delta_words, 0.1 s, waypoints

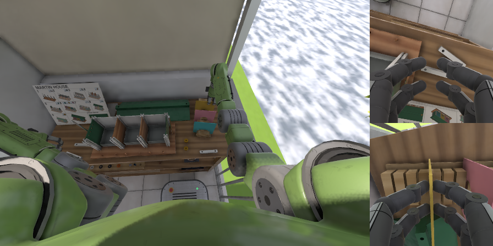R 185 678 566, 1 100 0, -10 0 -99, 0, tips 18 -8 146, 18 8 147, -18 8 147, -18 -8 147. L -654 606 200, 0 100 0, -96 0 -29, 13, tips 19 14 146, 18 -15 146, -18 -14 146, -18 15 147. Base. Camera 836, 0 86 50, 100 0 0

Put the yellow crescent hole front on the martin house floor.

R right 1 up 20 away 2 tipaway 0t500522486i500467478m500466477r500534477 L right 0 open 1t500500500i500500500m500500500r500500499 B500500500
